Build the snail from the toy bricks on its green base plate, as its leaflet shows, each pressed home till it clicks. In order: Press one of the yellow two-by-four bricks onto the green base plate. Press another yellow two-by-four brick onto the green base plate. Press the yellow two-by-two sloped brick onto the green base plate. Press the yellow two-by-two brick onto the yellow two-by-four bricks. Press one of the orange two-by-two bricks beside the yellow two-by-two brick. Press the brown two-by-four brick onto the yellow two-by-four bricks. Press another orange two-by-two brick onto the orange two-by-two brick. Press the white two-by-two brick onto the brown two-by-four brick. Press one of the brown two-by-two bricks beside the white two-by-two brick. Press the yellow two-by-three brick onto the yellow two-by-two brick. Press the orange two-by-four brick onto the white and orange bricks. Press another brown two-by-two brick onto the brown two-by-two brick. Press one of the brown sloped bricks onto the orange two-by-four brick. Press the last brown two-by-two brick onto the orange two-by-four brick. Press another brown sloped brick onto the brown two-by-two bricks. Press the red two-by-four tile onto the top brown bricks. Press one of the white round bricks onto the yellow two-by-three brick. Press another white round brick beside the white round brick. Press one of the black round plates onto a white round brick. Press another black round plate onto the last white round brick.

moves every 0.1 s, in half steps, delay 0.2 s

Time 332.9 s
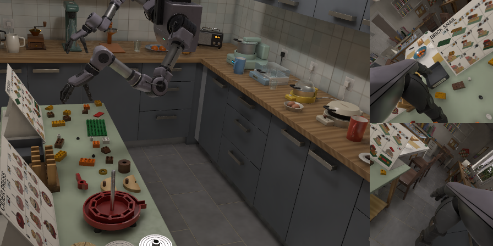C524 R349662850500600500407500463096t515488623i526605624m505606625r484606622l460602603e413568915 L399662652500600500593500537096t515512623i526395624m505394625r484394622l460398603e481655696

hold
R500496500 L500496500
R500482500e500482500 L500482500e500482500
R500466500e500464500 L500466500e500464500
R498452501e501454502 L497452499e500454500
R500446500e505454504 L500446500e496452498
R500450500e504456502 L500448500e498454497
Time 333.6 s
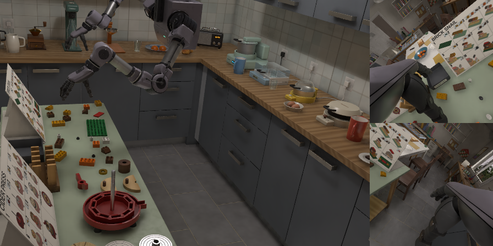C524 R349657850500600500407500463096t515488623i526605624m505606625r484606622l460602603e413565915 L399657651500600500593500537096t515512623i526395624m505394625r484394622l460398603e481651696

R500456500e501458502 L500456500e500458500
R500456500e500458500 L501458502e500458500
R500458500e500458500 L500460500e501460502
R500464500e497460499 L500464500e501460502
R500472500e492460496 L500472500e505462504
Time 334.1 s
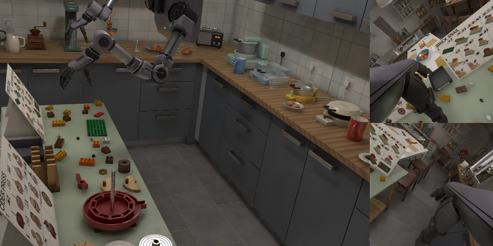C524 R349644850500600500407500463096t515488623i526605624m505606625r484606622l460602603e413553915 L399644652500600500593500537096t515512623i526395624m505394625r484394622l460398603e480639695

hold
hold
hold
hold
R500498500
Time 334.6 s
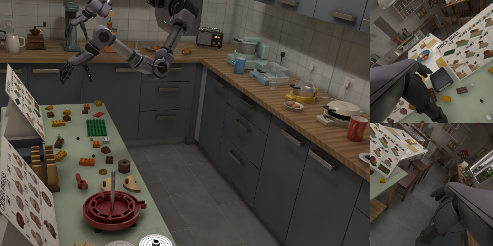C524 R349640850500600500407500463096t515488623i526605624m505606625r484606622l460602603e412546915 L399640652500600500593500537096t515512623i526395624m505394625r484394622l460398603e481633696

hold
B501501504
B503502511
B505503520
B508505528
B510506536
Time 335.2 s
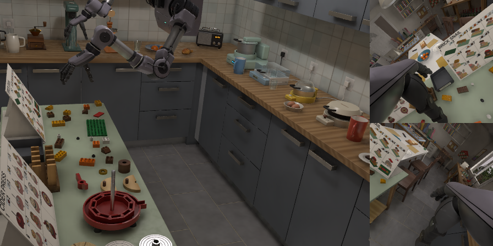C524 R348640847500600500407500462096t515488623i526605624m505606625r484606622l460602603e411546913 L400640650500600500593500538096t515512623i526395624m505394625r484394622l460398603e482633695

B512508544
B513509551
B515510557
B517512564
B518513570
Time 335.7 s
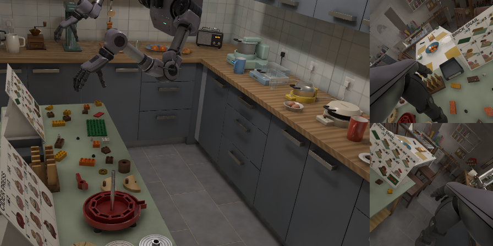C524 R340640821500600500414500450096t515488623i526605624m505606625r484606622l460602603e393546895 L419640633500600500586500550096t515512623i526395624m505394625r484394622l460398603e494633689

B519514574
B520514577
B521515580
B522516585
B522516586
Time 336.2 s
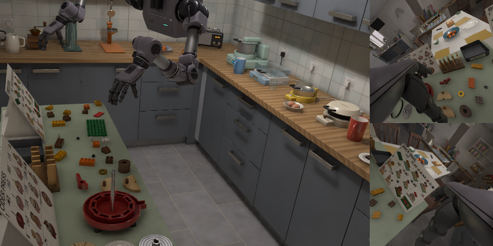C524 R335640770500600500429500429096t515488623i526605624m505606625r484606622l460602603e368546855 L459640608500600500571500571096t515512623i526395624m505394625r484394622l460398603e518633682

B522516586
B522516586
B522516587
B522515584
B521515583
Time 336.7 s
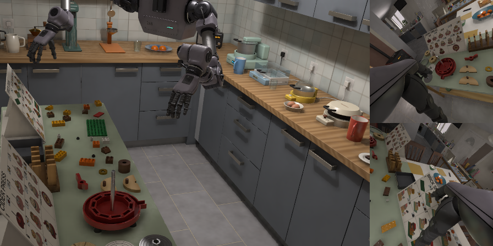C524 R347640710500600500454500411096t515488623i526605624m505606625r484606622l460602603e352546800 L515640594500600500546500589096t515512623i526395624m505394625r484394622l460398603e548633681

B520515578
B519514574
B518513569
B517511563
B515510558
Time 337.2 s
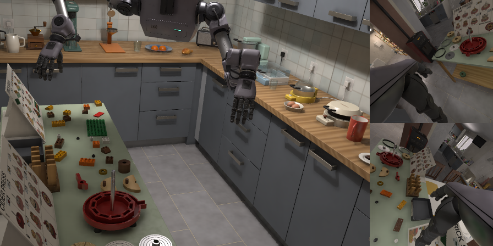C524 R375640658500600500482500402096t515488623i526605624m505606625r484606622l460602603e353546746 L569640596500600500518500598096t515512623i526395624m505394625r484394622l460398603e575633689

B514509552
B511508543
B509506535
B508505529
B506503520
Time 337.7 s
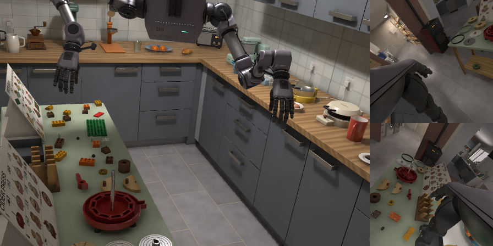C524 R402640629500600500502500400096t515488623i526605624m505606625r484606622l460602603e363546711 L605640607500600500498500600096t515512623i526395624m505394625r484394622l460398603e592633699

B503502511
hold
hold
hold
hold
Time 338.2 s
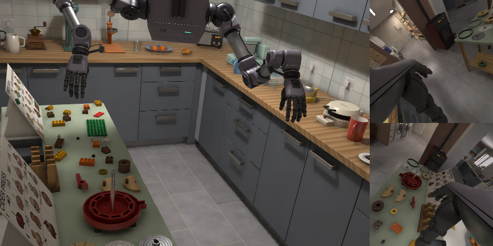C524 R412640621500600500509500400096t515488623i526605624m505606625r484606622l460602603e368546700 L616640612500600500491500600096t515512623i526395624m505394625r484394622l460398603e597633703

hold
E496500
E480498
E453496
E421494
E390492
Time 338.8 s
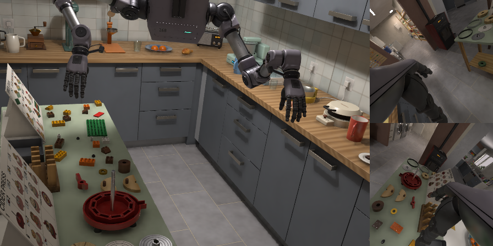C524 R411640621500600500509500400096t515488623i526605624m505606625r484606622l460602603e367546700 L616640612500600500491500600096t515512623i526395624m505394625r484394622l460398603e597633703

E365490
E347489
E339488
E339488
E350489
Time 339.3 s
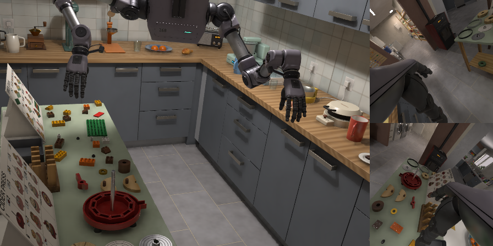C524 R411640621500600500509500400096t515488623i526605624m505606625r484606622l460602603e367546700 L616640612500600500491500600096t515512623i526395624m505394625r484394622l460398603e597633703

E368490
E394492
E427494
hold
hold
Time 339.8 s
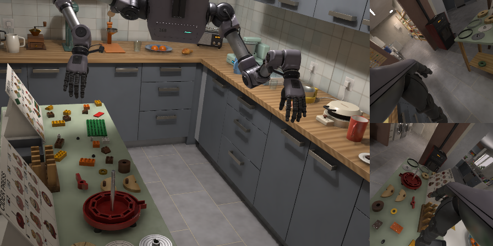C524 R411640621500600500509500400096t515488623i526605624m505606625r484606622l460602603e367546700 L616640612500600500491500600096t515512623i526395624m505394625r484394622l460398603e597633703

hold
hold
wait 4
Rr501494501l500499500
Rr503467498l504482506
Rr505439474l510452499
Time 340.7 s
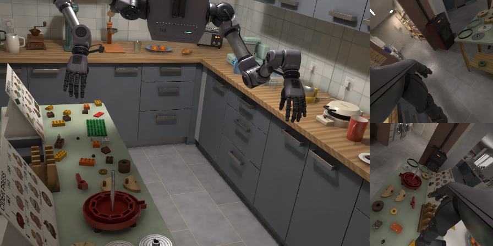C524 R411640621500600500509500400096t515488623i526605624m505606625r484606622l460602603e367546700 L616640612500600500491500600096t515512623i526395624m505394625r484394622l460398603e597633703

Rr504444453l512438474
Rr502468449l508456454
Rr500492468l503482458
hold
Rr500500496
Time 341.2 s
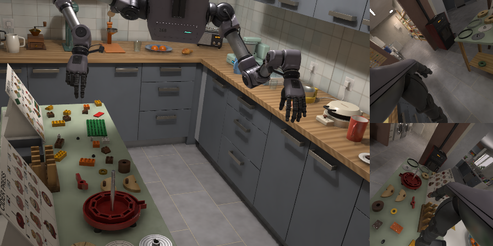C524 R411640621500600500509500400096t515488623i526605624m505606625r489541580l473538582e367546700 L616640612500600500491500600096t515512623i526395624m505394625r484394622l460398603e597633703

Rl500500498
R497500500499502499500
R493498499499506496500
R487496496497512494500
R480494495494516492500
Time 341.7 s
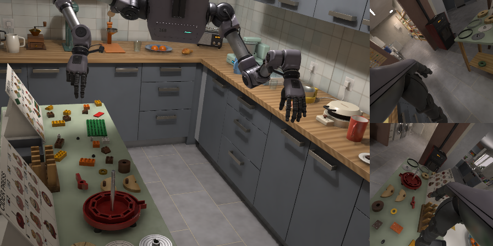C524 R411640621500600500508500400096t515488623i526605624m505606625r489540566l473537560e367547701 L616640612500600500491500600096t515512623i526395624m505394625r484394622l460398603e597633703

R474494495494520489500
R472494495493524485500
R467496494491528483500
R465498496491532480500
R462500497490536476500
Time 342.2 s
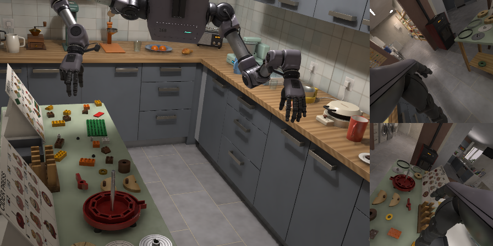C524 R406638619509599494492495400096t515488623i526605624m505606625r489540566l473537560e363553708 L616640612500600500491500600096t515512623i526395624m505394625r484394622l460398603e597633703

R463504498490540473500
R463510501490542471500
R468514502492544468500
R472520503492546465500
R477524503492544462500e514616546
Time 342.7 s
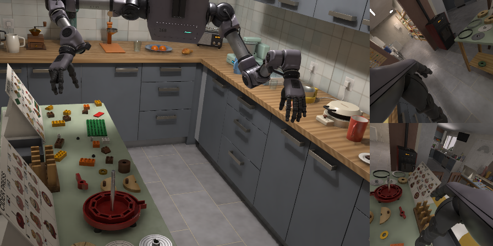C524 R397638618526594480459492409096t515488623i526605624m505606625r489540566l473537560e357573721 L616640612500600500491500600096t515512623i526395624m505394625r484394622l460398603e597633703

R486530503494544461500e528632546
R496538504496544460500
R492550506498542468500
R476570513505536486500
R451600531519530510500
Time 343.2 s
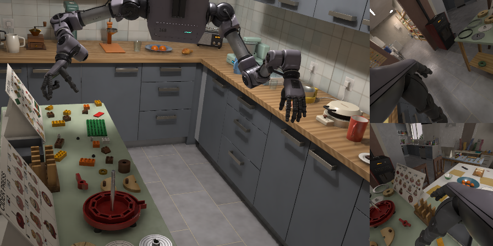C524 R393645618545580460426509434096t515488623i526605624m505606625r489540566l473537560e363603732 L616640612500600500491500600096t515512623i526395624m505394625r484394622l460398603e597633703

R435626551532524530500
R433636569543520539500
R450622572547520534500
R471594556543526527500
R494566533536536521500
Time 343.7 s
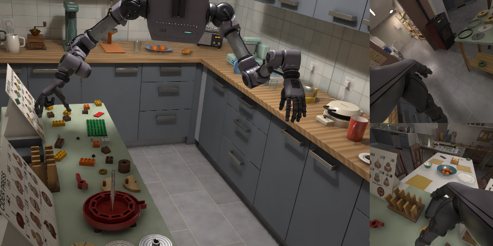C524 R380672628526591467410510457096t515488623i526605624m505606625r489540566l473537560e381631737 L616640612500600500491500600096t515512623i526395624m505394625r484394622l460398603e597633703

R514534508526542514500
R529510490519544510500
R539494482514542508500
R548488479513536507500
R551484479511530505500
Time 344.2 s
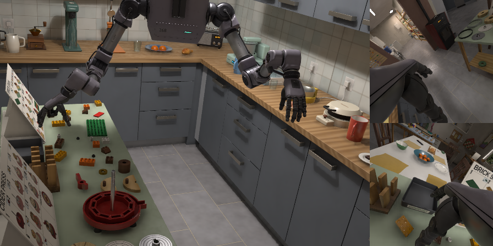C524 R379688636506599489401505490096t515488623i526605624m505606625r489540566l473537560e407649725 L616640612500600500491500600096t515512623i526395624m505394625r484394622l460398603e597633703

R548480482510526504500
R541480486507520504500
R537482488506514503500
R527488492504510501500
R515494495504506501500
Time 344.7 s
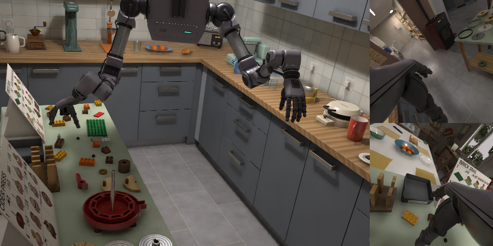C524 R392684632501600498401501517096t515488623i526605624m505606625r489540566l473537560e426651709 L616640612500600500491500600096t515512623i526395624m505394625r484394622l460398603e597633703

hold
hold
R499498501
hold
R496500499t500502501i500499501m500498500
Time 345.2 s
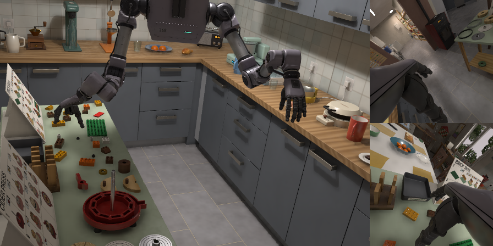C524 R395682631500600500402500522096t515488623i526605624m505606625r489540566l473537560e430650705 L616640612500600500491500600096t515512623i526395624m505394625r484394622l460398603e597633703

R481500493t500505501i500495501m500495500
R466502487t500508501i499492501m500492500
R457516481499500499500t500510501i499491500m500490500
R459534482t500510500i499494499m500489500
R466552489t500511500m500489500
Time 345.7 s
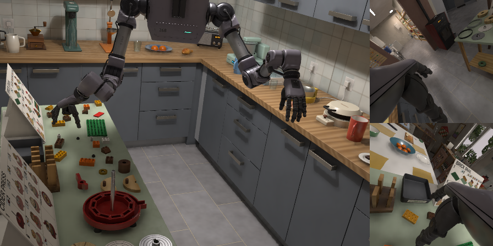C524 R392682629500600500402500522092t515493624i525598627m505602625r489540566l473537560e427649704 L616640612500600500491500600096t515512623i526395624m505394625r484394622l460398603e597633703

R476562493t500511500i500496499m500489500
R487568496t500511500i499493499m500489500
R496564499t500505500i499491500m500494500
R500554500t500504500i499490500m500495500
R500546500t500503500i500495500m500496500
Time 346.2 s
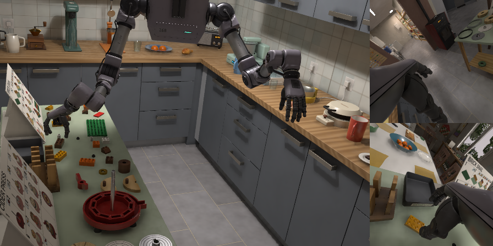C524 R384695626501600500402500522063t515509624i524589626m505585625r489540566l473537560e424648702 L616640612500600500491500600096t515512623i526395624m505394625r484394622l460398603e597633703

R499536499i500496500
R500530500t500503500
R500518500t500515498i499492499m500493498r500500498l500500498
R501508499t500501500i500499500m500500499r500500499l500500499
Rm500501500
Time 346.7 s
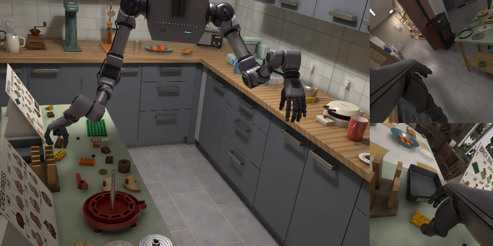C524 R384707626500600500402500522050t515514624i523579625m505578625r489540566l473537560e426648701 L616640612500600500491500600096t515512623i526395624m505394625r484394622l460398603e597633703

Rr500500501l500500501
hold
hold
R503512503
R507526507
R510534510
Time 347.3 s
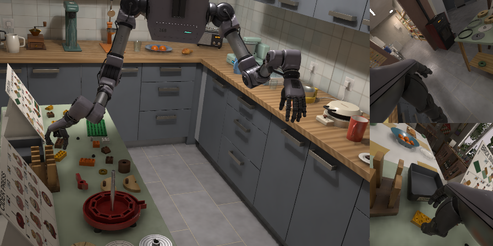C524 R384708626500600500402500522048t515515624i523578625m505578625r489540566l473537560e426648700 L616640612500600500491500600096t515512623i526395624m505394625r484394622l460398603e597633703

R509532508
R506532506
R501532501
R500524500
R500512500
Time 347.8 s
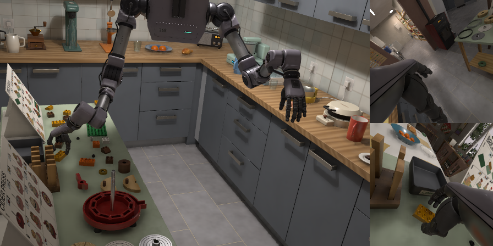C524 R386716628500600500402500521048t515515624i523578625m505578625r489540566l473537560e428648700 L616640612500600500491500600096t515512623i526395624m505394625r484394622l460398603e597633703

hold
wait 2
Rt500505500i500496500m500497500
R499502499t500506500i500495500m500496500
Rt500506500i500495500m500496500
Rt500505500i500495500m500496500
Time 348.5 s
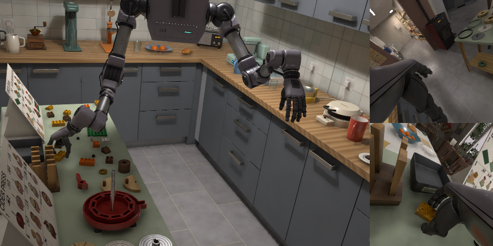C524 R386719628500600500402500522047t515516624i523578625m505578625r489540566l473537560e429648699 L616640612500600500491500600096t515512623i526395624m505394625r484394622l460398603e597633703

Rt500504500i500495500m500496500
Rt500504500i500495500m500496500
Rt500504500i499495500m500496500
Rt500504500i499495500m500496500
R501496501t499500500i500499500m500496501
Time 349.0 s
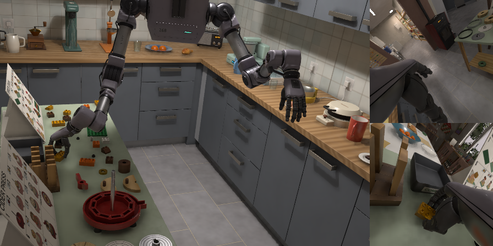C524 R386719628500600500402500522031t515524625i522569625m505571625r489540566l473537560e429648699 L616640612500600500491500600096t515512623i526395624m505394625r484394622l460398603e597633703

R501472504500496500500t500502499i500498499m500501500
R502448510500490500500t501518495i499491497m500494497r500500498l500500499
R505444535500482500500t504534488i499484495m500487494r500500497l500500497
R511456561500478500500t505542481i498478492m500481491
R514476569501480501500t505540482m500481492r500500497
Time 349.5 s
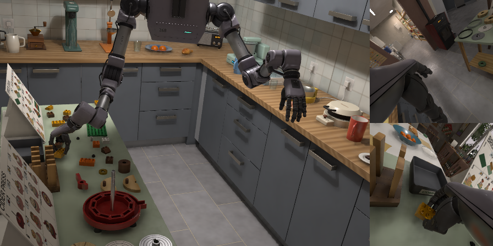C524 R386713629500600500402500518028t515525624i522567625m505569625r489540566l473537559e428649703 L616640612500600500492500600096t515512623i526395624m505394625r484394622l460398603e597633703

R511492555501484501500r500500497l500500498
R506500528i498477492l500500498
Rt506539482r500500497l500500498
Rl500500498
R500500500
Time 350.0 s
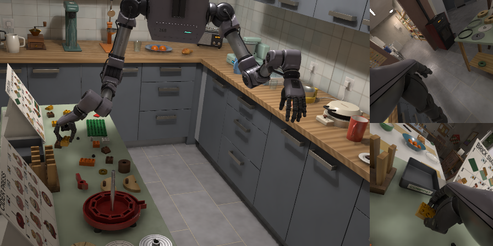C524 R389708642499600500400499504025t514527624i522567625m505568625r489540561l473537556e425654722 L616640612500600500491500600096t515512623i526395624m505394625r484394622l460398603e597633703

Rr500501497l500501498
hold
B499503495
Rt507539482r500501499l500501499 B495511482
B491522464
